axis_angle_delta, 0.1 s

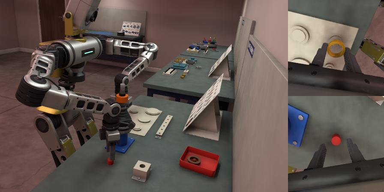R 371 -257 52, 0 0 -100, 64 -77 0, 50. L 268 64 60, 0 0 -100, -100 0 0, 40. Base. Camera 745 -1009 632, -29 89 -35, 94 33 7

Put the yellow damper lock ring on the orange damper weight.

left position: 0.5 -1.1 3.7; rotation: -0.05 -0.05 -1.00 1.9; gripper: 3.0
base: 0.0 0.0 0.0
